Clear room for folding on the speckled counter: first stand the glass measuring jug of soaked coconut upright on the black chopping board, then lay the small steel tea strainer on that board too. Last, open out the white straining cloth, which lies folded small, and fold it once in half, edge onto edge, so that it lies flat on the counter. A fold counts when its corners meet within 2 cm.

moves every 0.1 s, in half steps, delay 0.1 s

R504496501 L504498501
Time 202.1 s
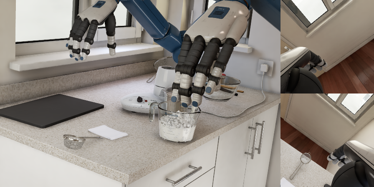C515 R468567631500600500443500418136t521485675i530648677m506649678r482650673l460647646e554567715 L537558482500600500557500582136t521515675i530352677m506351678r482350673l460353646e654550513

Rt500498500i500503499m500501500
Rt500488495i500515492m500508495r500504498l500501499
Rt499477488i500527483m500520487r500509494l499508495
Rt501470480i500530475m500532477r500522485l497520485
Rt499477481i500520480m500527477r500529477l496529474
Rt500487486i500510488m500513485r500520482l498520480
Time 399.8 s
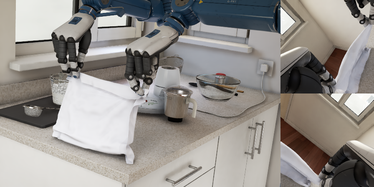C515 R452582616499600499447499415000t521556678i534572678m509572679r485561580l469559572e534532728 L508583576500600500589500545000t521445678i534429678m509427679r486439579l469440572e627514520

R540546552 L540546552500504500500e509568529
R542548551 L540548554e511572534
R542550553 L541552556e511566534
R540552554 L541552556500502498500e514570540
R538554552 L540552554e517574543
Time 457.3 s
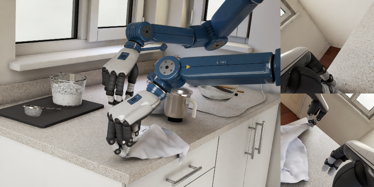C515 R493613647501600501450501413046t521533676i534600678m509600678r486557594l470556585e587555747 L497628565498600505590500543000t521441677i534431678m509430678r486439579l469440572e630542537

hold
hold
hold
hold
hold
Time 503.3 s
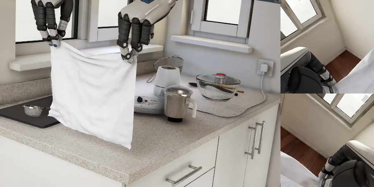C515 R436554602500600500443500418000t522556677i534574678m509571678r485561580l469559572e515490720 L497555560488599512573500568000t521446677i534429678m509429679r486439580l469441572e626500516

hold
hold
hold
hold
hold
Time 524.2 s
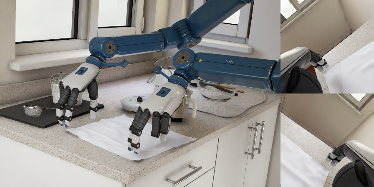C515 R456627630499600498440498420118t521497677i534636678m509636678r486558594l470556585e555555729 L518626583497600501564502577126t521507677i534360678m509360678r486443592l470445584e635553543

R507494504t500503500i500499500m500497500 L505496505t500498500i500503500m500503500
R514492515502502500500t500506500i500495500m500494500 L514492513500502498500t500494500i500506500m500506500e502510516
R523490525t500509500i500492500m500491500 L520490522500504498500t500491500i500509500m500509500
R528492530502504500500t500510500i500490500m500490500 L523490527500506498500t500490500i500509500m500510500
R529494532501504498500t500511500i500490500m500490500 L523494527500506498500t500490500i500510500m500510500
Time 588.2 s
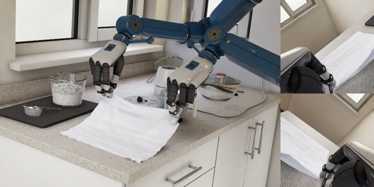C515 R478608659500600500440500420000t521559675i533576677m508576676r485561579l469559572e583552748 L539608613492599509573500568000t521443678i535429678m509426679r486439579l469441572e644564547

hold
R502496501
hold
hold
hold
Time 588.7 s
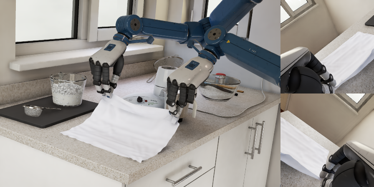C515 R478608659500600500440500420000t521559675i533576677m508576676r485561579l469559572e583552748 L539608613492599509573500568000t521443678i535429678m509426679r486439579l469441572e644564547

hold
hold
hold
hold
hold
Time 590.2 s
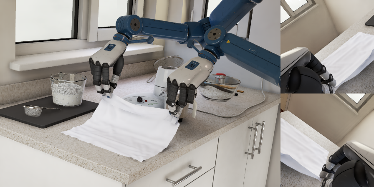C515 R478608659500600500440500420000t521559675i533576677m508576676r485561579l469559572e583552748 L539608613492599509573500568000t521443678i535429678m509426679r486439579l469441572e644564547

hold
hold
hold
hold
hold
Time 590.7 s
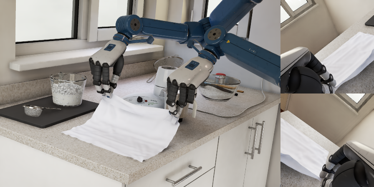C515 R478608659500600500440500420000t521559675i533576677m508576676r485561579l469559572e583552748 L539608613492599509573500568000t521443678i535429678m509426679r486439579l469441572e644564547

hold
hold
hold
hold
hold
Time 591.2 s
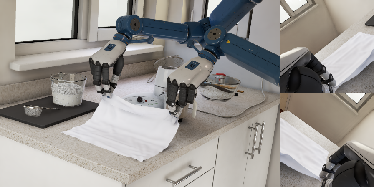C515 R478608659500600500440500420000t521559675i533576677m508576676r485561579l469559572e583552748 L539608613492599509573500568000t521443678i535429678m509426679r486439579l469441572e644564547

hold
hold
hold
hold
hold
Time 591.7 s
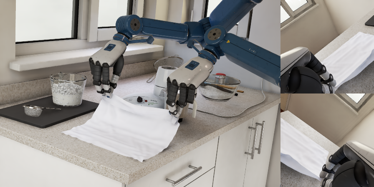C515 R478608659500600500440500420000t521559675i533576677m508576676r485561579l469559572e583552748 L539608613492599509573500568000t521443678i535429678m509426679r486439579l469441572e644564547

hold
hold
hold
hold
hold
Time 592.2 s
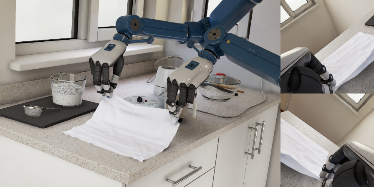C515 R478608659500600500440500420000t521559675i533576677m508576676r485561579l469559572e583552748 L539608613492599509573500568000t521443678i535429678m509426679r486439579l469441572e644564547

hold
hold
hold
hold
hold
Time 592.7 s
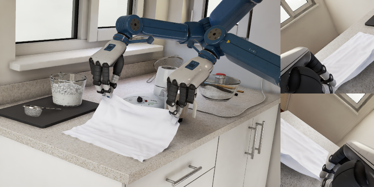C515 R478608659500600500440500420000t521559675i533576677m508576676r485561579l469559572e583552748 L539608613492599509573500568000t521443678i535429678m509426679r486439579l469441572e644564547

hold
hold
hold
R498496492 L500496494
R494496483499498502500 L497496486499500502500
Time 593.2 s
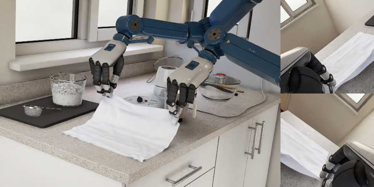C515 R478608659500600500440500420000t521559675i533576677m508576676r485561579l469559572e583552748 L539608613492599509573500568000t521443678i535429678m509426679r486439579l469441572e644564547

R489494474 L493496479497498503500
R486494469497500503500 L489494474496498501500
R483492467497500503500 L487494472496498501500
R481494468495498503500 L484494471495498503500e488486493
R481494468495498503500 L482494471495496503500e486484495
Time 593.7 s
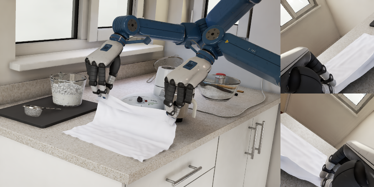C515 R475607653499600499440498420000t521559675i533576677m508576676r485561579l469559572e578554745 L537607608491599507572502569000t521443678i535429678m509427679r486439579l469441572e644563544

R482494470495500503500 L480494470495496503500
R480494470495500505500 L480496470495496503500
R482496470493500506500 L480498468493496504500
R481496468493500506500 L480500468493496506500
R482502470493500506500 L481502468493496506500
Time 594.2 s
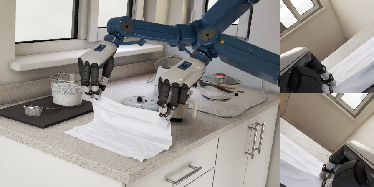C515 R468607644496600494441492419000t521559675i533576677m508576676r485561579l469559572e572556740 L530607599489599501569508572000t521443678i535429678m509427679r486439579l469441572e642560543

R480506470493500506500 L481506468495496505500e491490496
R480508470493502506500 L482508470495496505500e491490496
R482512471495502505500 L482510471495496505500e494494500
R482514471495500505500 L483514473495498505500e497496503
R482516471495500503500 L483514473495498505500e496496501
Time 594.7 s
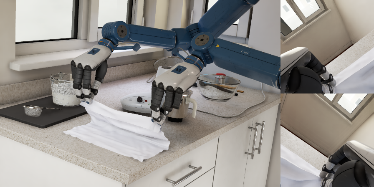C515 R461609635492599489441486420000t521559675i533576677m508576676r485561579l469559572e568560734 L524609590485599495566514573000t521443678i535429678m509427679r486439579l469441572e641558541

R482516471495500503500 L482516471495500505500
R485518473495500505500 L483520473497500505500
R485518475495500505500 L485520473497500505500
R486518479 L486518477497500505500
R489518480497500503500 L489518480
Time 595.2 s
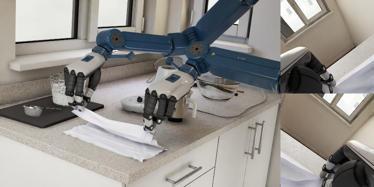C515 R456615627489598485442482420000t521559675i533576677m508576676r485561579l469559572e565563728 L518615582481598492566518573000t521443678i535429678m509427679r486439579l469441572e641558541

R492514485 L492514485499500502500
R498510490 L498510490
R501502496499502502500 L501504496499500502500
hold
hold
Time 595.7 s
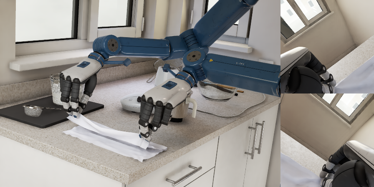C515 R453619623488598484442480421000t521559675i533576677m508576676r485561579l469559572e563565725 L515619578480598491565520573000t521443678i535429678m509427679r486439579l469441572e641559541

R502496501
hold
hold
hold
hold
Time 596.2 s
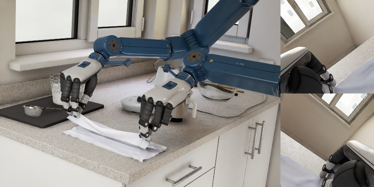C515 R453619623488598483442479421000t521559675i533576677m508576676r485561579l469559572e564566725 L515619578480597490565521573000t521443678i535429678m509427679r486439579l469441572e642559541

hold
hold
hold
hold
hold
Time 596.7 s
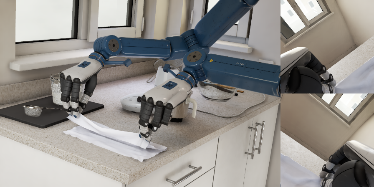C515 R453619623488598483442479421000t521559675i533576677m508576676r485561579l469559572e564566725 L515619578480597490565521573000t521443678i535429678m509427679r486439579l469441572e642559541

hold
hold
hold
hold
hold
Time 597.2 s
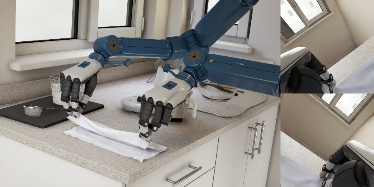C515 R453619623488598483442479421000t521559675i533576677m508576676r485561579l469559572e564566725 L515619578480597490565521573000t521443678i535429678m509427679r486439579l469441572e642559541

hold
hold
hold
hold
hold
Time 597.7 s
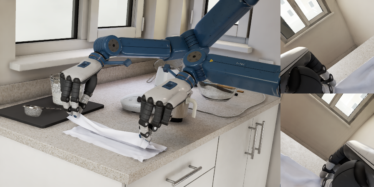C515 R453619623488598483442479421000t521559675i533576677m508576676r485561579l469559572e564566725 L515619578480597490565521573000t521443678i535429678m509427679r486439579l469441572e642559541

hold
hold
hold
hold
hold
